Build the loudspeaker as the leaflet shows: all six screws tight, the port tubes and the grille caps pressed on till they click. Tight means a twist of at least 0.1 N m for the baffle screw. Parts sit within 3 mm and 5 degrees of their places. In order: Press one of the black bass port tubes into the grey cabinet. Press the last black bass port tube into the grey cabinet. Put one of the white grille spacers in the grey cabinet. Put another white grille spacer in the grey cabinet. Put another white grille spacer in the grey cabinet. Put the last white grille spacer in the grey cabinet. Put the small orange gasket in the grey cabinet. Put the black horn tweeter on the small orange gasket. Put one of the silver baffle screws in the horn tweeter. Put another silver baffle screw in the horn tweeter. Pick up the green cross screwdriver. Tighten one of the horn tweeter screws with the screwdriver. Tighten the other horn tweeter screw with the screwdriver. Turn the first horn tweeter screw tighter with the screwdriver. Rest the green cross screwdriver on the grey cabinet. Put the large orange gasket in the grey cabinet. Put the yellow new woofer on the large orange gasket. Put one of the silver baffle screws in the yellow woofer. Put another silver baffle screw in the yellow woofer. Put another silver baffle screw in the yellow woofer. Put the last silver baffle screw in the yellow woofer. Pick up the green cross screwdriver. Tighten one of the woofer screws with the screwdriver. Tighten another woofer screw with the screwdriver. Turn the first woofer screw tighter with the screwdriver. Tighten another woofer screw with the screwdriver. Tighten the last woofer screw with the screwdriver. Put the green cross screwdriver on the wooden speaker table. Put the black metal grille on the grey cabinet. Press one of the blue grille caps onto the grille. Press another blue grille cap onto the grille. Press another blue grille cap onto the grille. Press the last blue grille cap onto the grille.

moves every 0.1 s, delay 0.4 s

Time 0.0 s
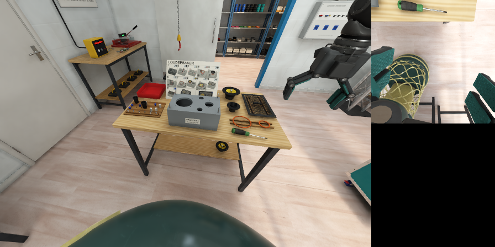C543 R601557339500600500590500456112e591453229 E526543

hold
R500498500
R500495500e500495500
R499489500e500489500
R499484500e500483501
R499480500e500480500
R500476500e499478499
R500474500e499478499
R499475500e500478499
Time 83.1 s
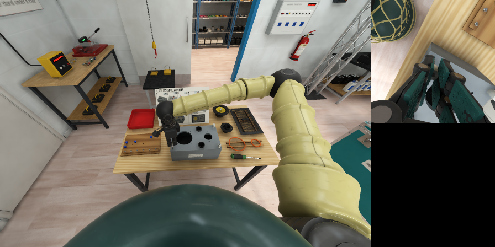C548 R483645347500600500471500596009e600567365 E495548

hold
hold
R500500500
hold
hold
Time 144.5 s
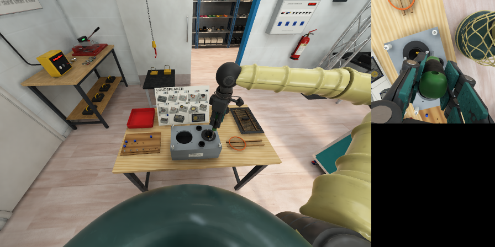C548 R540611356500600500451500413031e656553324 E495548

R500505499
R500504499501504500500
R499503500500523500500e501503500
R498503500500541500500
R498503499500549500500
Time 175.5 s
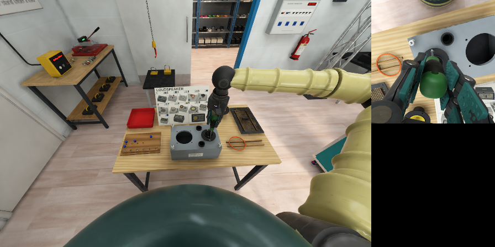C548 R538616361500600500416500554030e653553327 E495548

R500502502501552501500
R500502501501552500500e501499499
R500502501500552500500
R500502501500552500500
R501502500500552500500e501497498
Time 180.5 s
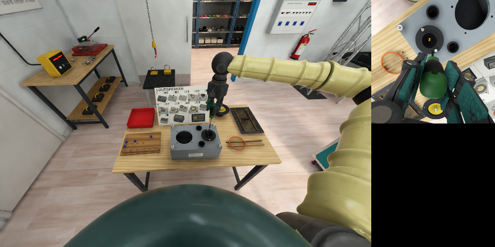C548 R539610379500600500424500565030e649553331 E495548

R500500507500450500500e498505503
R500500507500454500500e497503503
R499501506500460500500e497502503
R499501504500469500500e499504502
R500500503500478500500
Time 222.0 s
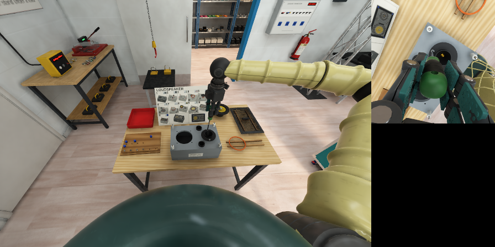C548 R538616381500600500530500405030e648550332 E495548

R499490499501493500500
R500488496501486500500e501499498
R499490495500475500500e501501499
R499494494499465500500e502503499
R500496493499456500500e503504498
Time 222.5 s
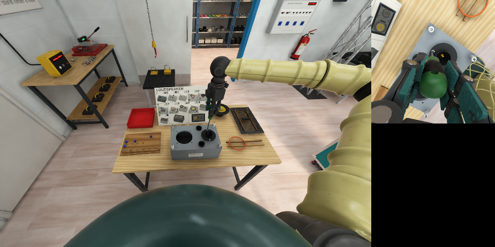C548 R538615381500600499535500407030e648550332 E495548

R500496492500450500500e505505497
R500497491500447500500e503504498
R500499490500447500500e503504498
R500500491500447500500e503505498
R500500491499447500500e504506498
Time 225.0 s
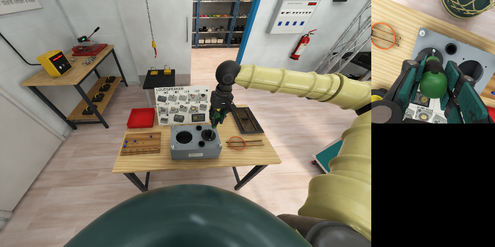C548 R540611359500600500402500478030e655561326 E495548

R500501496500475500500e501503499
R500500498500486500500
R500499499500495500500
hold
hold
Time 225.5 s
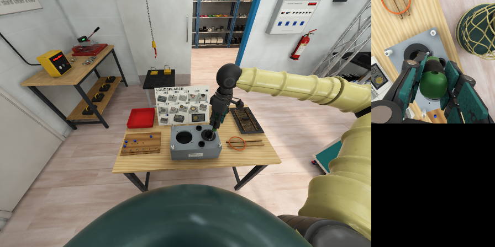C548 R540612356500600500445500417030e656563326 E495548

R497503510
R495507518
R497508514
R499506505
R500505499
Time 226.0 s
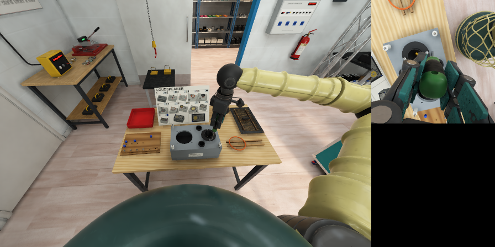C548 R540612356500600500452500412030e657563325 E495548

R499505498500503500500
R498503499500521500500e499503501
R497503499500541500500
R498503499500551500500e499500501
R497503499500553501500
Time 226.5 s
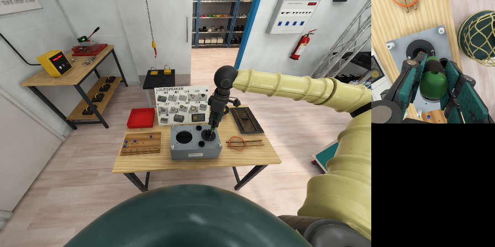C548 R539616360500600500451500413030e655564328 E495548

R497503500500552501500e500499500
R497503500500552500500
R497502500500553500500e499498501
R497502500500553500500
R497502501500553501500e498498501
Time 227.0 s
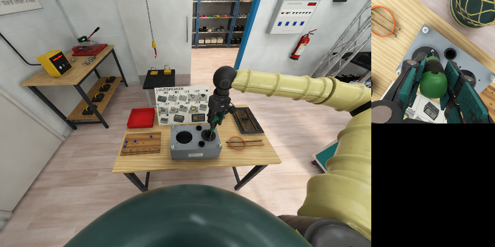C548 R539616360500600500407500463030e654563328 E495548

R498502502500553501500
R499502502500553501500e500498499
R498502502501552500500e499500501
R499502502501552500500
R499502502500553500500e502498499
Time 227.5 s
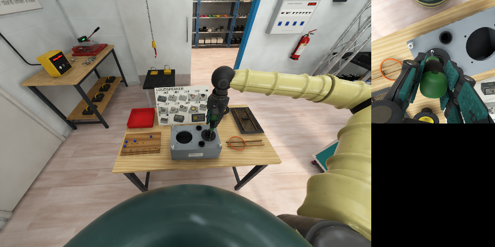C548 R537616360501600500423501564030e653561329 E495548

R500502502501553501500
R500502501501553500500e501499499
R500502501500546500500
R500502501500527500500
R500502500
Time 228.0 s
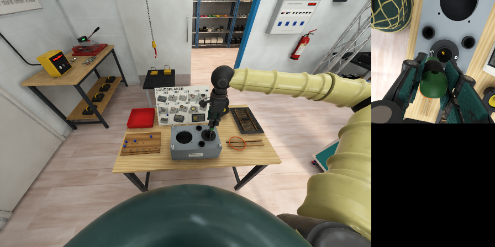C548 R537616362501600500509500600030e653559329 E495548

hold
R499502499500500501500
R499502500
hold
R499502500500502501500
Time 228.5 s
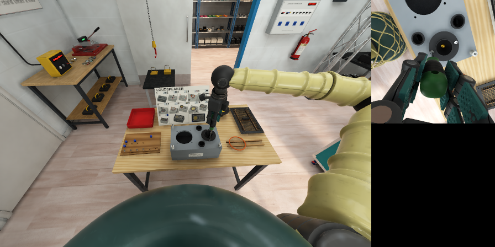C548 R537616362501600500558499581030e653558329 E495548

R500502500500519501500e502502498
R501502500500539501500
R501502500500549501500e502499497
R501502500500549501500
R500502500500533501500
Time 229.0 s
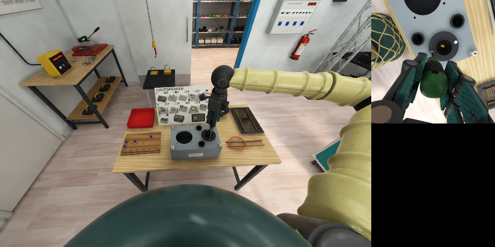C548 R537616362501600500559499581030e653558329 E495548

hold
R499502499500503501500
hold
hold
R500502500500521501500e502505499
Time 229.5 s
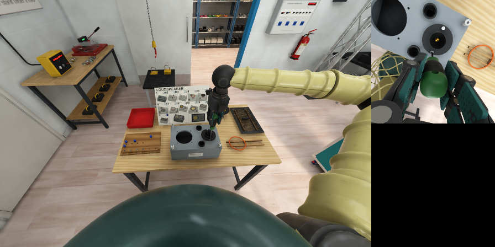C548 R538616363501600500598499521030e653556328 E495548

R501502499500542501500
R501502499500551501500e502499497
R501502499500548501500
R500502499500531501500
hold
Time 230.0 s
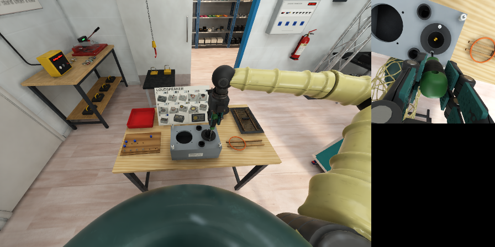C548 R538616363501600500600499507030e653556328 E495548

hold
hold
R500502499501520501500e504503497
R500502498501539501500
R500502498501546501500e504499496
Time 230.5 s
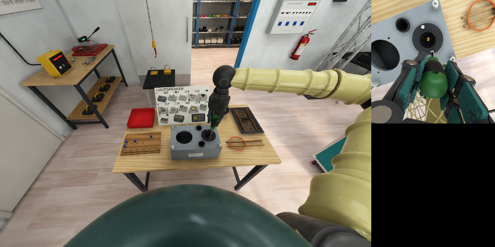C548 R539616362501600500584499446030e654554327 E495548

R499502499501543501500
R499502500500528501500
R500502500
R501502500501504500500
hold
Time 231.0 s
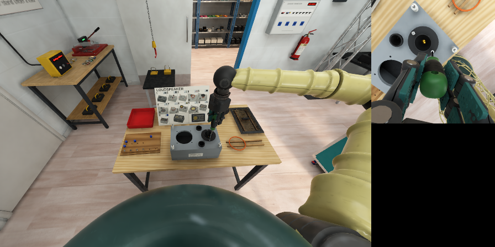C548 R539616362501600500546500411031e654554327 E495548

hold
R499501500500498500500
R499500500500495500500e500504501
R500498500
R500494500500498500500
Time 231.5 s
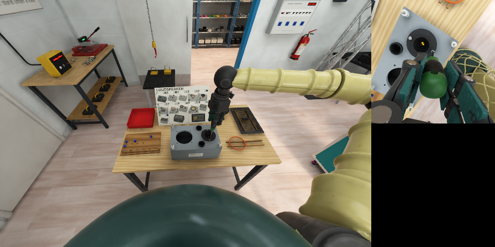C548 R540616361500600500532500405030e654553326 E495548

R499487499501496500500
R496483499501491500500
R493487497500480500500
R491495496499468500500e494502507
R489500495499457500500e493505509
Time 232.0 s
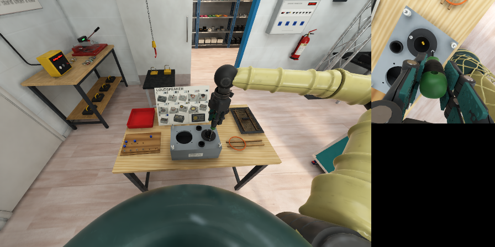C548 R540615361500600500537500407030e654554326 E495548

R487502494500451500500e492504510
R487502493500448500500e492504510
R486502492500448500500e492504510
R486502493500448500500e492504510
R486502494500448500500e490504511
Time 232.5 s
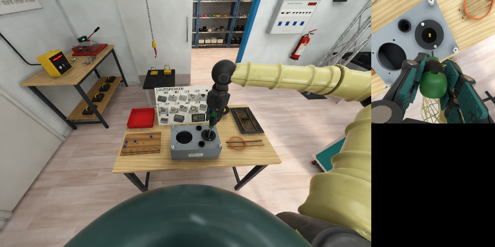C548 R536611359500600500580500440030e652552328 E495548

R488502494499453500500e491505510
R490501495499460500500e492503508
R492501496500469500500e494502506
R494502497500478501500
R496507498500489501500
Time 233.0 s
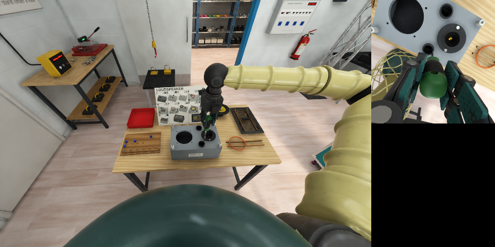C548 R529612356500600500595500531030e647554334 E495548

R499514499500496500500
R500523500
R500529500e499517503
R500534500e499519503
R500537500e499520503
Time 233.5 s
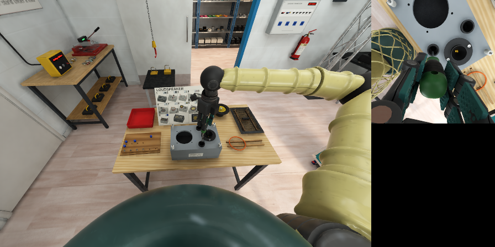C548 R525614354500600500574500567030e645556337 E495548

R500533499
R500527499
R500520499
R500514500
R502512499501501503500
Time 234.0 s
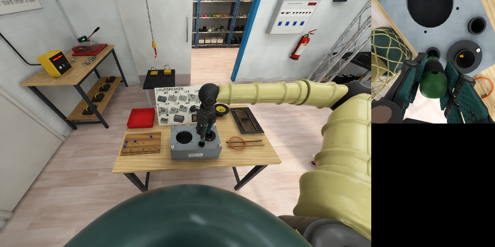C548 R525632354500600499573500568030e644564338 E495548

R504511499502501507500e518513484
R505508498502500509500e521513480
R505505498502500508500e520509481
R502502499501500505500e512505488
hold
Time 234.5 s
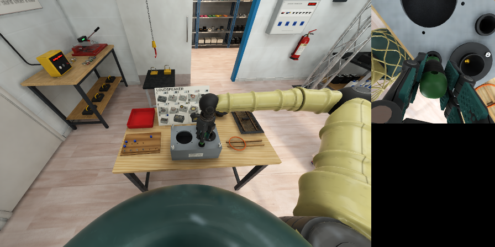C548 R526641354497600501574502567030e646569337 E495548

R500501500
hold
R500501500500500500525
hold
R499500500
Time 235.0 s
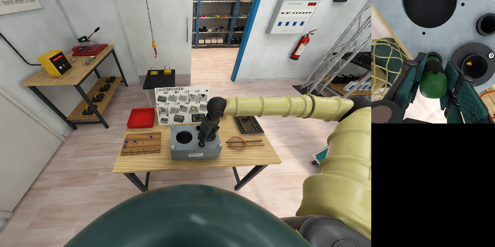C548 R528643354487599503573507567030e653573331 E495548

hold
R498498499
R499493499
R501487500
R502480500
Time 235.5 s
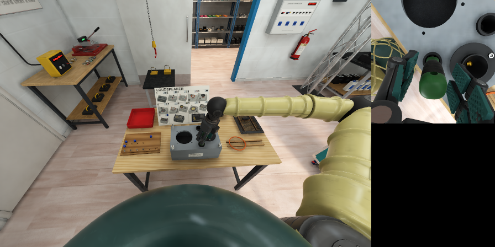C548 R528643354487599503573508567056e653573330 E495548

R502475499e503491496
R501474499
R502477500500499500500
R510479506500495499500
R521483512499491498500
